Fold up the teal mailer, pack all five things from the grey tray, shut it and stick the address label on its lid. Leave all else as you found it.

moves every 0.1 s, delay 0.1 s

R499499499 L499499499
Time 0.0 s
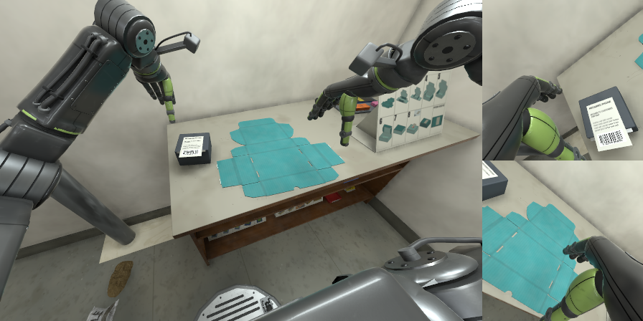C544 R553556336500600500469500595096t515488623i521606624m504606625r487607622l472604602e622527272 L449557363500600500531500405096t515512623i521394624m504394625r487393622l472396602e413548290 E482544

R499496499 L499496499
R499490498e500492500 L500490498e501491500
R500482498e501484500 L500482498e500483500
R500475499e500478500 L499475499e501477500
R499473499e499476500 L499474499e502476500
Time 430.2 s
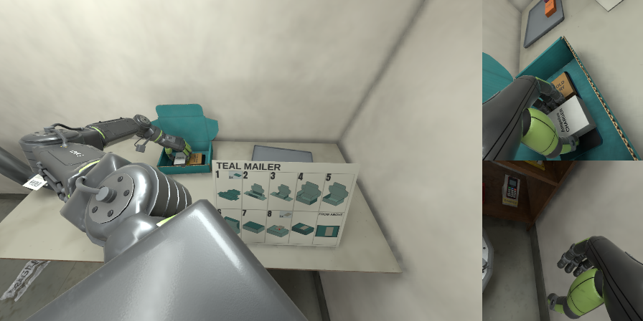C549 R572709185500600500561500579042t515518624i521575625m504575625r487576622l473578609e588595145 L429645381499600504400500491045t515485625i521425625m504425625r487425622l472429609e400565314 E549549

hold
Lt500486498i500507499m500505499r500502500
L500500500t500497500i500502500m500501500r500501500
Lt500502500i500498500m500499500r500498500l500498500
Lt500503500i500496500m500496500r500496500l500496500
Lt500505500i500494500m500494500r500494500l500492500
Lt500503500l501491500
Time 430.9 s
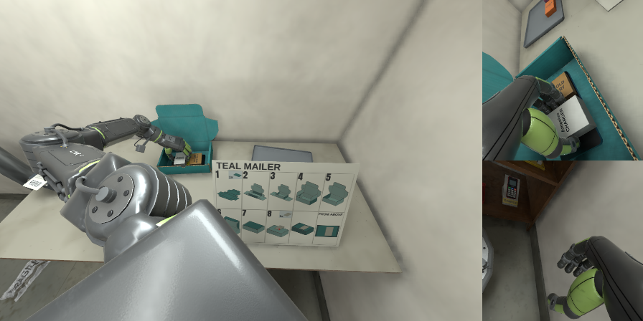C549 R572709185500600500561500579042t515518624i521575625m504575625r487576622l473578609e588595145 L429645381499600504400500491049t515487625i521423626m504423626r487423622l472427609e400565314 E549549

Lt500500499l501493500
Lt500498500l500495500
L502498500
L501497500t500499500
L500494500
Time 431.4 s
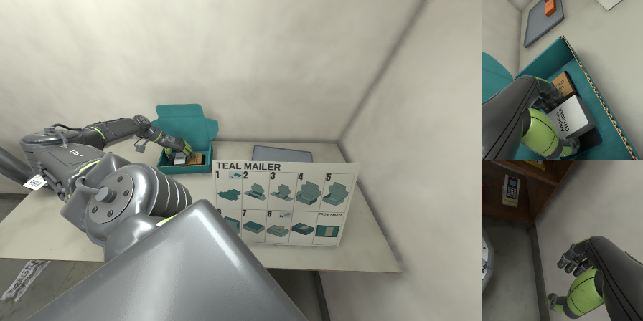C549 R572709185500600500561500579042t515518624i521575625m504575625r487576622l473578609e588595145 L429645381500600504400500491055t515488625i521418626m504418626r487418622l473417609e400565314 E549549

L500487499
L501481498
L503479497
L504481497
L503489498
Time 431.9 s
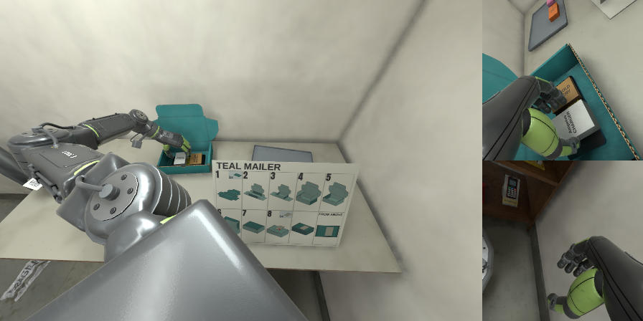C549 R572709185500600500561500579042t515518624i521575625m504575625r487576622l473578609e588595145 L429638380499600504400500491054t515488624i521418626m504418626r487418622l472416609e398563311 E549549

hold
hold
L501499500
hold
L505495499t500508500i500492500m500492500r500491500l500492499
L516485497500502501500t500520500i500481500m500480500r500480500l500483495
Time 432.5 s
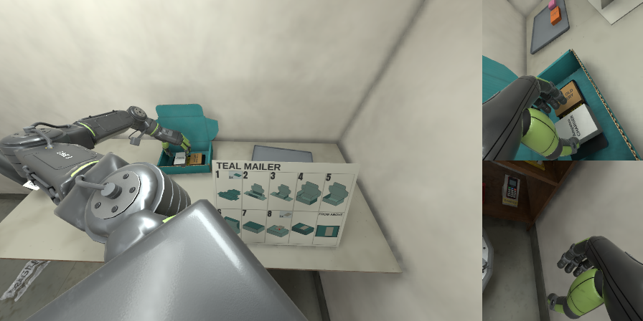C549 R572709185500600500561500579042t515518624i521575625m504575625r487576622l473578609e588595145 L429636380499600504400500491055t515488624i521418626m504418626r487418622l472416609e397562310 E549549

L529479496500503501500t500522499i500480499m500479499r500479500l500483493
L541484497499503500500m500486499l500490495
L547492498499503500500i500495499
L549496499500504500500l499496498
L548498500500504500500
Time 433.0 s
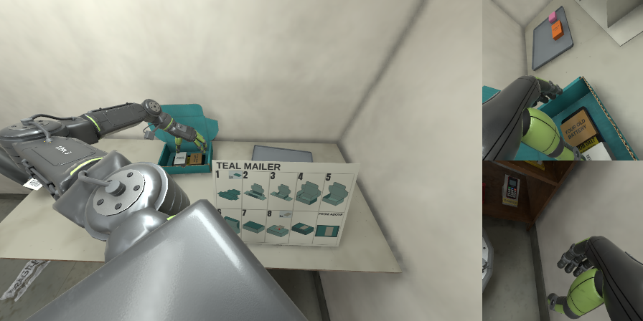C549 R572709185500600500561500579042t515518624i521575625m504575625r487576622l473578609e588595145 L448629378499600503400499496096t515511623i521395625m504395625r487395622l473400604e398558313 E549549

L547498500499504499500
L547498499499503499500
L547498498500503500500
L546499497500503500500
L546500496500503500500
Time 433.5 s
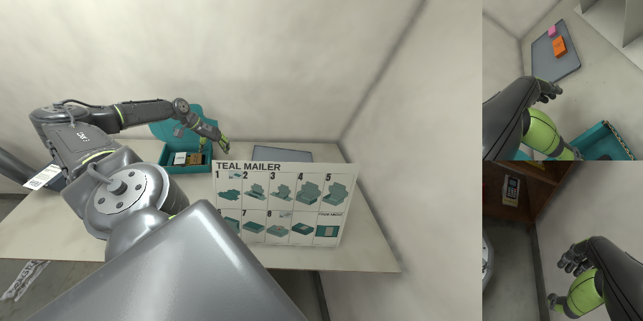C549 R572709185500600500561500579042t515518624i521575625m504575625r487576622l473578609e588595145 L473629378499600502400499503096t515511623i521395625m504395625r487395622l472396603e405556324 E549549

L546502493500503500500
L548503490500503499500
L549504489500503499500
L547503490500504500500
L546501492500503500500
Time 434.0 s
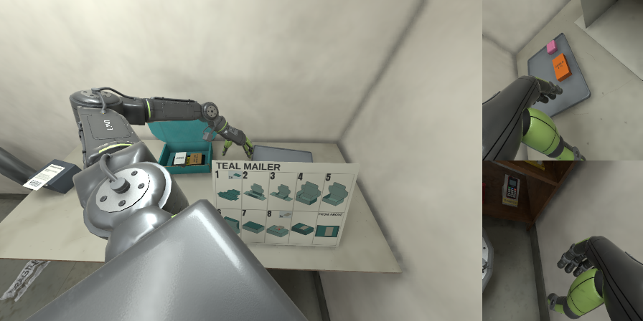C549 R572709185500600500561500579042t515518624i521575625m504575625r487576622l473578609e588595145 L498631373499600501400499508096t515511623i521395625m504395625r487395622l472396603e417554336 E549549

L545500494500503500500
L546501495500503500500e535496522
L547501495500503499500
L548503494500503499500
L544509494500503500500
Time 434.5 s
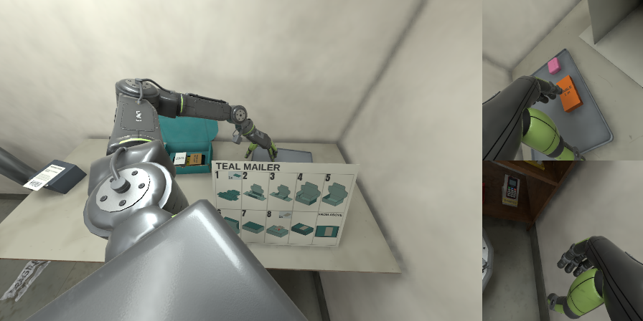C549 R572709185500600500561500579042t515518624i521575625m504575625r487576622l473578609e587595145 L523632370500600501401499514096t515511623i521395625m504395625r487395622l472396603e435553348 E549549

L541515494500502500500e542503513
L539521495500502499500
L534523496500502499500
L518523497
L504519498
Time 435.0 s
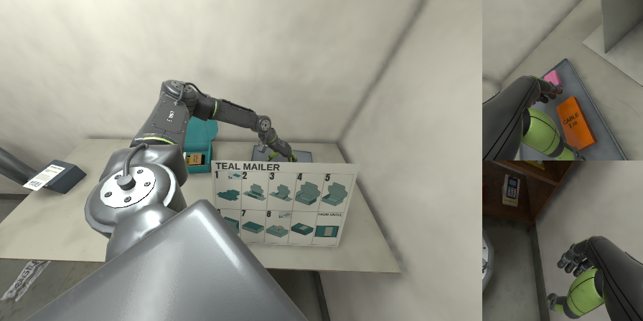C549 R572709185500600500561500579042t515518624i521575625m504575625r487576622l473578609e587595145 L544642367499600500402499519096t515511623i521395625m504395625r487395622l472396603e457557354 E549549

L498514499
L499510499
L500507500
L500504499
L500501499
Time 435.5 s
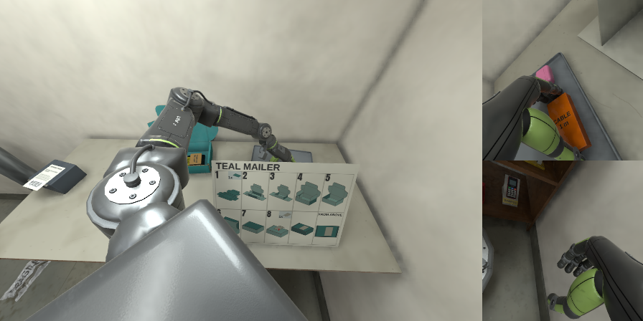C549 R572709185500600500561500579042t515518624i521575625m504575625r487576622l473578609e587595145 L544649367500600500402500518096t515511623i521395625m504395625r487395622l472396603e460562354 E549549

hold
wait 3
L498499500
L497499499
hold
hold
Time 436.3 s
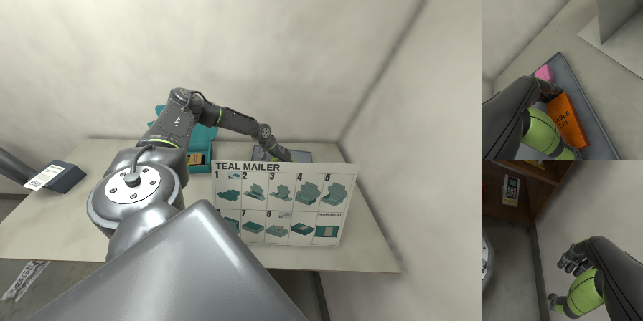C549 R572709185500600500561500579042t515518624i521575625m504575625r487576622l473578609e587595145 L544650367500600500402500518096t515511623i521395625m504395625r487395622l472396603e460562354 E549549

Lt500498500i500501500m500502500l500501500
Lt500492501i500505501m500505500r500504500l500504502
Lt500492501i500506501m500505500l500502501
Lt500493500i500506500m500505500
Lt500499500i500501500m500505500r500504500
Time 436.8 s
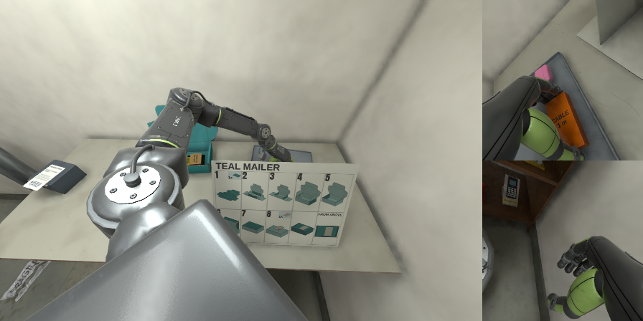C549 R572709185500600500561500579042t515518624i521575625m504575625r487576622l473578609e587595145 L544650367500600500402500518089t515504624i521400625m504400625r487399622l472399604e460562354 E549549

Li500499500m500505500
Lt500493501i500503501m500501500r500507500l501507503
Lt500484501i499507501m500501500
Lt500478501i499511501m500503500r500501500
Lt499479501m500505500r501502500l500502501
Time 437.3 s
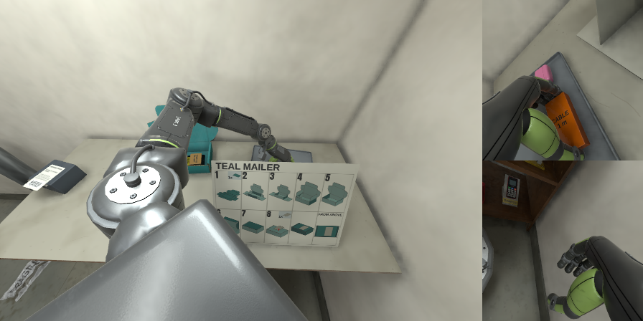C549 R572709185500600500561500579042t515518624i521575625m504575625r487576622l473578609e587595145 L544650367500600500402500518086t516503624i521402625m504402625r487403622l473405607e460562354 E549549

hold
hold
L499488500
L498476500e494484501
L492469501500499500500
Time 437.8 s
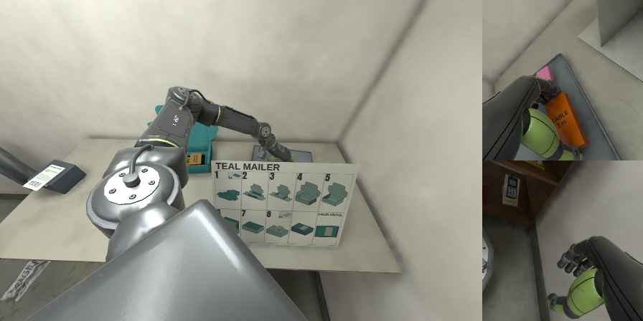C549 R572709185500600500561500579042t515518624i521575625m504575625r487576622l473578609e587595145 L544646367500600500402500518084t515502624i521402625m504402625r487402622l472406607e459561354 E549549

L485470501
L475476504500498500500
L467482505501497500500
L462485505500496500500
L462485505500496500500
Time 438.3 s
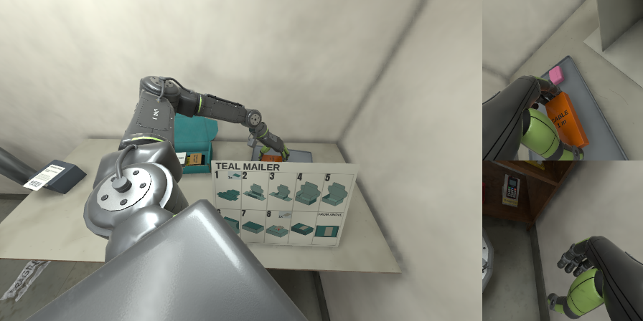C549 R572709185500600500561500579042t515518624i521575625m504575625r487576622l473578609e587595145 L532634369500600501401500514084t515502624i521402625m504402625r487402621l472406607e447554352 E549549

L461486504500496500500
L460487504500496501500
L458491505501497501500
L458494506501497500500
L458496507500496500500
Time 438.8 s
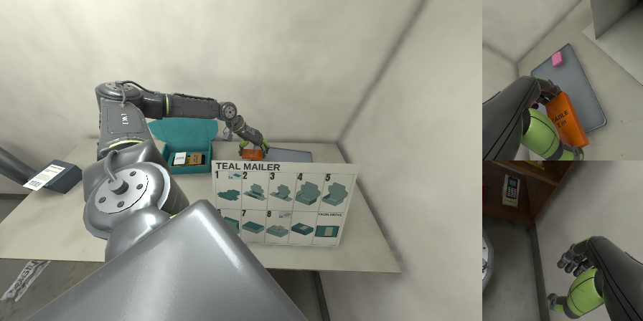C549 R572709185500600500561500579042t515518624i521575625m504575625r487576622l473578609e587595145 L510628372500600502400499507084t515502624i521402625m504402625r488402621l472406607e427553343 E549549

L459496507500496500500
L460495506500497500500e474506478
L460494504500497501500
L459493504500496501500t499481501i501510502r500504501
L458494505500496500500e479506475
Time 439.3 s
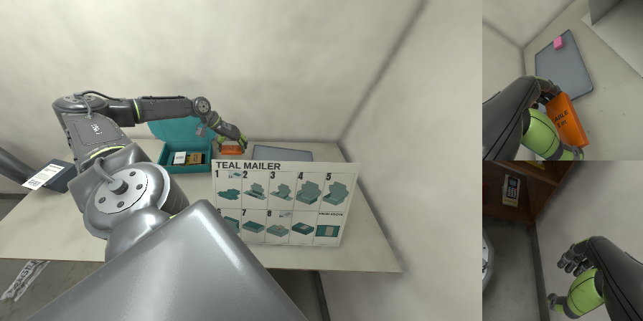C549 R572708185500600500561500579042t515518624i521575625m504575625r487576622l473578609e588594145 L488624375500600503400500501084t515502624i521402625m504402625r488402621l472406607e412555331 E549549

L457498504500497500500
L458500503500498501500
L458501501500498501500r500503500
L459500500500497500500
L458501499e488507478
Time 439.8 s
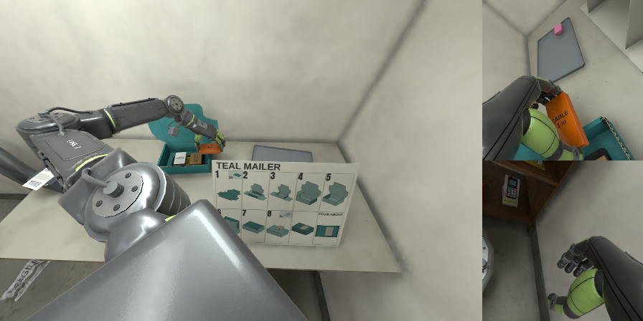C549 R572709185500600500561500579042t515518624i521575625m504575625r487576622l473578609e588595145 L464625377500600503400500495085t515502624i522402626m504402625r487402622l472406607e402558319 E549549

L459502499501498501500
L459502498501497501500
L459503498
L460507500500499500500
L462512503500499500500
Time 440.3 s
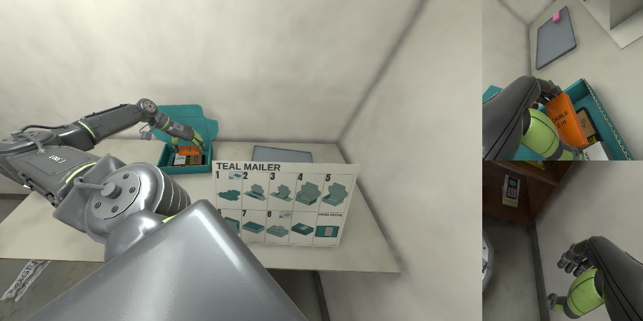C549 R572710185500600500561500579042t515518624i521575625m504575625r487576622l473578609e588595146 L442627377499600504400500491084t515502624i522402626m504402625r487402622l472406607e396562308 E549549

L467518506
L475522507t501482501i499510501r499504501
L487522506
L497518505
L501509503
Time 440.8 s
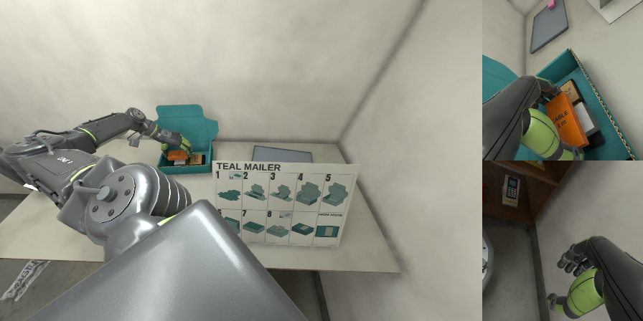C549 R572709185500600500561500579042t515518624i521575625m504575625r487576622l473578609e588595145 L428638379500600504400500490084t515502624i521402625m504402625r487402622l472406607e397565309 E549549

hold
hold
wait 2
L502499500
L503500500
Lt499481501m501505501r501502500
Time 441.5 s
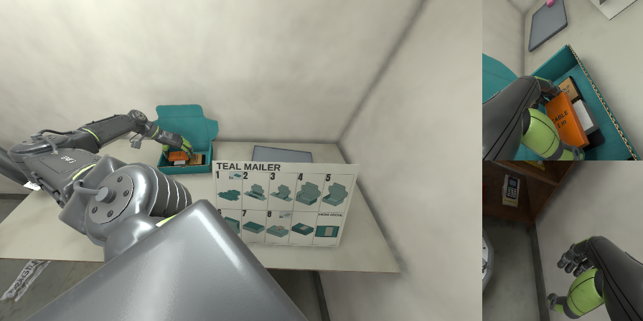C549 R572709185500600500561500579042t515518624i521575625m504575625r487576622l473578609e588595146 L428640380499600504400500490084t516502624i521402625m504402625r487403622l472406607e398566310 E549549

hold
hold
L502499500
L502501500499500500500
L502503500
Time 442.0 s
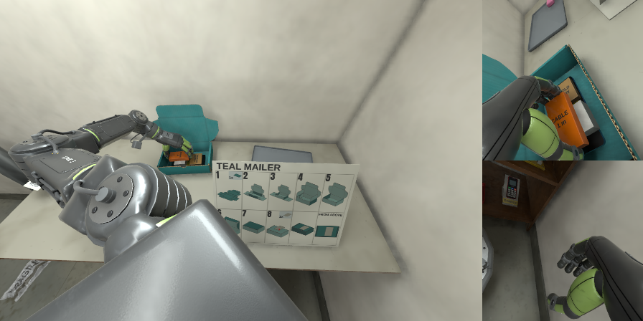C549 R572709185500600500561500579042t515518624i521575625m504575625r487576622l473578609e588595146 L428640380499600504400500490084t515502624i521402625m504402625r487402622l472406607e398566310 E549549

L502504501
L502505501499500500500
L501499500500500500500
hold
hold
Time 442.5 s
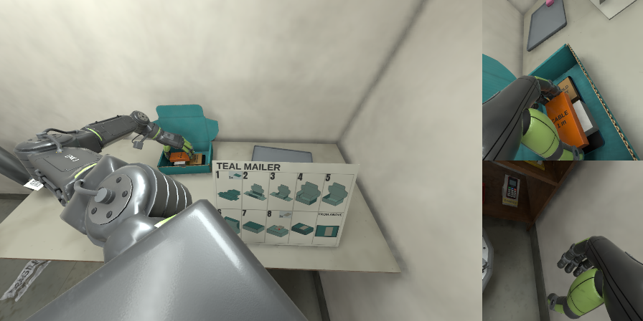C549 R572710185500600500561500579042t515518624i521575625m504575625r487576622l473578609e588595146 L429641380500600503400500490084t515502624i521403625m504402626r487402622l472406607e399566312 E549549

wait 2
Li500509502m500505500r500504501
Lt500483501i500508501m500504500r500503501
Lt500493501i500504501m500502500r500501500
Lt500501500i500500499m500499500r500499500
Lt500503500i500498500m500497500r500497500l500497499
Lt500504500i500496500m500495500r500495500l500495498
Lt500503500
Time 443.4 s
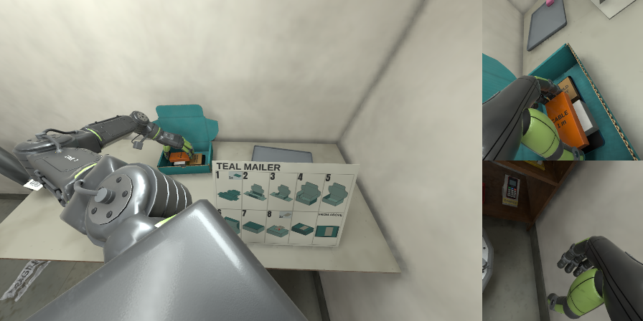C549 R572709185500600500561500579042t515518624i521575625m504575625r487576622l473578609e588595146 L429641380500600503400500490090t515505624i521400625m504400625r487400622l472404607e399566311 E549549

Lt500503500m500499500r500499500l500495497
Ll500494497
Ll500496498
L502498500
L502496500
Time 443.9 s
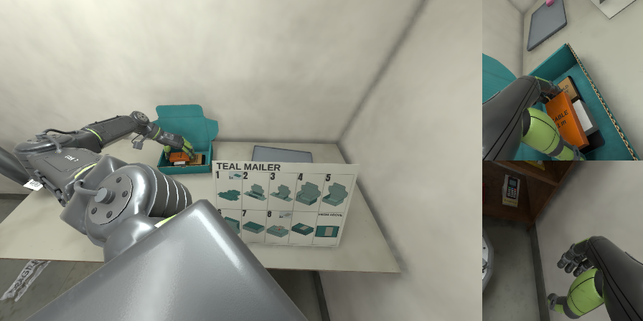C549 R572709185500600500561500579042t515518624i521575625m504575625r487576622l473578609e588595146 L429641380500600503400500490096t515509624i521398625m504398625r487398622l472398603e399567311 E549549

L501492500l500501500
L501488500
L502486498
L504485495l500502501
L504489495
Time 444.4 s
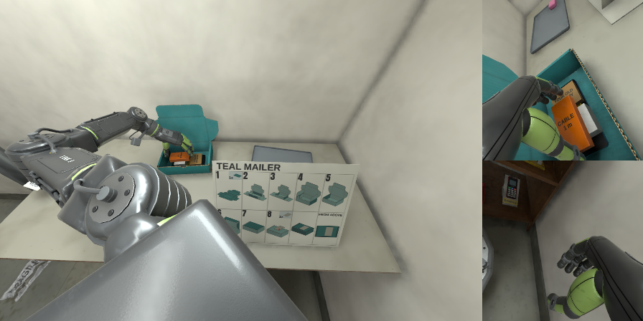C549 R572709185500600500561500579042t515518624i521575625m504575625r487576622l473578609e588595145 L429636380500600503400500490096t515509624i521398625m504398625r487398622l472399603e398565310 E549549

hold
hold
hold
hold
L517489498499502500500t500498500i500502500m500502500r500501500l500505503
L533481495499504500500t500488500i500513500m500511500r500511500l500509504
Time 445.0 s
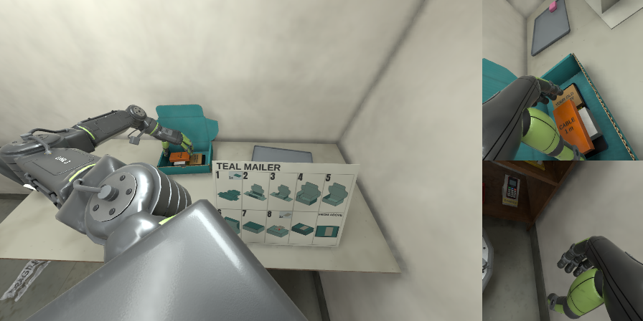C549 R572709185500600500561500579042t515518624i521575625m504575625r487576622l473578609e588595146 L430634379500600503400500490096t515509624i521398625m504398625r487398622l473401605e397564308 E549549

L544484496499504501500t500488500m500512500l500505502
L548492498498504501500t500490500i500509500m500511500r500510499l500502501
L548497501499504500500i500501500m500502500r500505500l500502501
L546500501499504500500i500502500m500502500r500503500
L546498501499504500500t500494500i500504500
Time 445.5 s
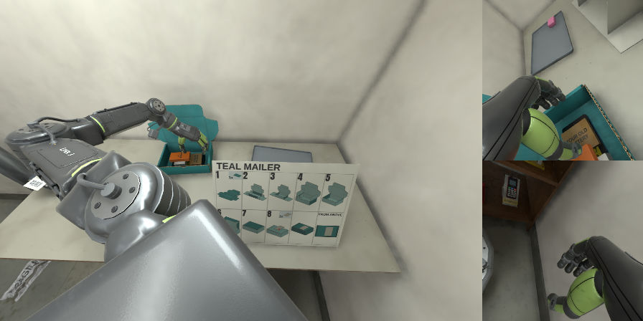C549 R572710185500600500561500579042t515518624i521575625m504575625r487576622l473578609e588595146 L451629378499600501400499498069t515495625i521411626m504411626r487411622l472407608e399561314 E549549

L547497499499504500500t500501500i499500500m499500500
L546498498499503499500t500494500i500503500m500502500
L545499498499503499500t500502500i500499500m500501500
L544500497500503500500
L545500496500503500500
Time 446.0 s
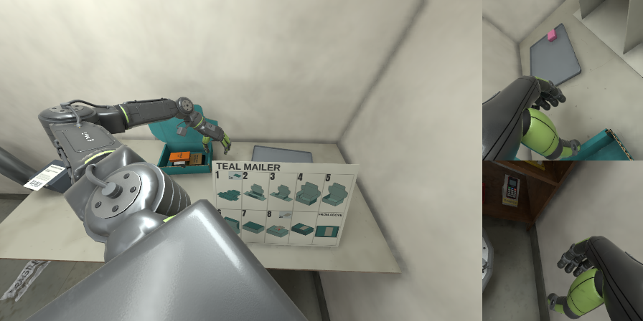C549 R572710185500600500561500579042t515518624i521575625m504575625r487576622l473578609e588595145 L476628377499600498400499504063t515491625i521414625m504412626r487412622l473410609e408557327 E549549

L546499496500503500500
L547499496499502500500
L547500495499502499500
L547500495500502499500
L546500495500502500500
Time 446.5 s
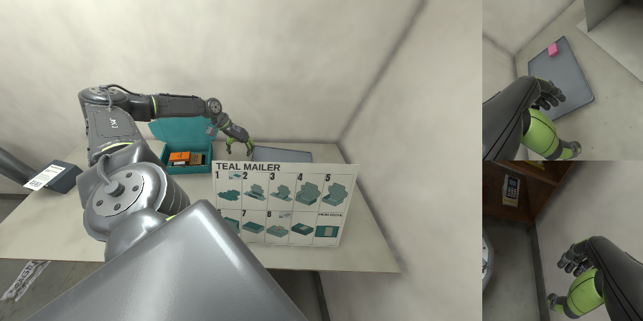C549 R572710185500600500561500579042t515518624i521575625m504575625r487576622l473578609e587595145 L501629375499600497400499510066t515494625i521413626m504412626r487412622l473410609e422554340 E549549

Re500500500 L546501496500503500500e537492520
L545502496500503500500
L544501497500502499500
L543502496499502499500
L544501496499502500500
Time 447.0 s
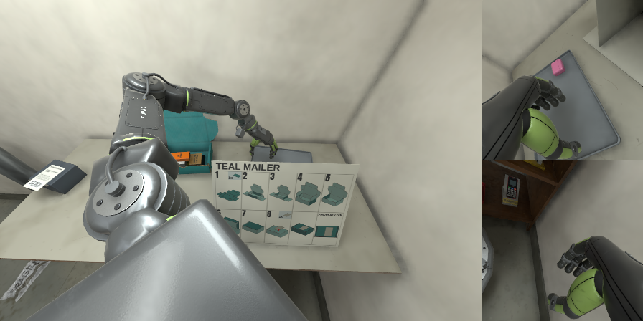C549 R572710185500600500561500579042t515518624i521575625m504575625r487576622l473578609e587595145 L525630373499600497401499514066t515494625i521413626m504412626r487412622l473410609e441551350 E549549

L546501496500502500500e543499509
L546502496500503500500
L546503495500503499500
L544506493500502499500
L541511493500502500500e542509498
